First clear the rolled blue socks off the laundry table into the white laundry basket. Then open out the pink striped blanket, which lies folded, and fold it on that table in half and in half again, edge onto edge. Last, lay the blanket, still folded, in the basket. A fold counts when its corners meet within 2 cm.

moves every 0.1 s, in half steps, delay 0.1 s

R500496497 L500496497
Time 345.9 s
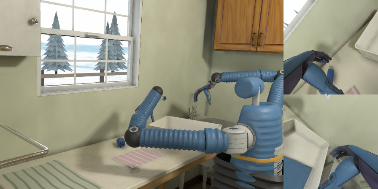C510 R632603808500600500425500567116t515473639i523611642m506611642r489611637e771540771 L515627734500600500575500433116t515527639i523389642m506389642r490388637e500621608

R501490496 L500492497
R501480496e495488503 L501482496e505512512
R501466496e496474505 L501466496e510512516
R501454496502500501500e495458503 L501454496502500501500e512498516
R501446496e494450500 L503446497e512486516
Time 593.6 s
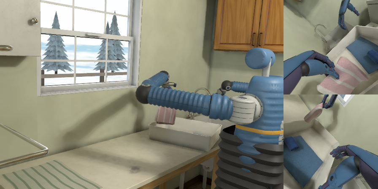C510 R649617797500600500411500545116t515473639i523611642m506611642r489612638e793572782 L557602772500600500455500411006t517467644i523445642m506448641r489451637e511565635

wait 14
L509502513
L519506533
L528510548e527500560
L529512552
L529522549
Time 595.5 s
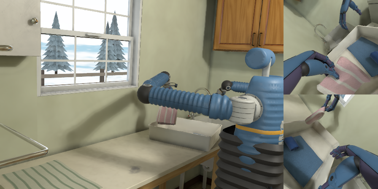C510 R649617797500600500411500545116t515473639i523611642m506611642r489612638e793572782 L560604778500600500455500411006t517467644i523445642m506448641r489451637e514565641

L524534542500500500500
L516548527
L509558513
L506562505e508530515
R498496496 L503564503
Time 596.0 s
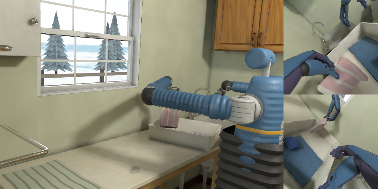C510 R649617797500600500411500545116t515473639i523611642m506611642r489612638e793572782 L566615788500600499455499411006t517467644i523445642m506448641r489451637e519571651

L502564501
L502562501
L505558504
L508556509e516534522
R501496496 L511550518e520526528
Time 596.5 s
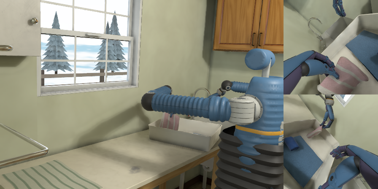C510 R649617797500600500411500545116t515473639i523611642m506611642r489612638e793573782 L567633790500600500455500411006t517467644i523445642m506448641r489451637e519580652

L515544526
L518544531
L519540533
R500496497 L519536533502500501500
L517536533
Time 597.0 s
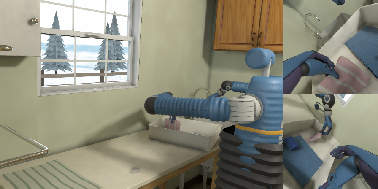C510 R649617797500600500411500545116t515473639i523611642m506611642r489612638e793572782 L570646797500600499455499411006t517467644i523445642m506448641r489451637e525587660

L519538533
L518538531e537524543
L516538530e537522540
L516538527e537526537
L516538527e538528536
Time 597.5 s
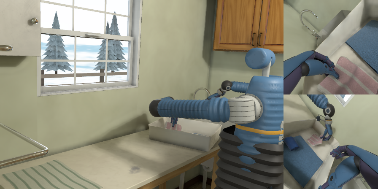C510 R649617797500600500411500545116t515473639i523611642m506611642r489612638e793572782 L575657807499600500455499411006t517467644i523445642m506448641r489451637e533592668

L516536527e540528537
L513532525e538526533
L513530519e535526527
L510526516e533520529
L511524515
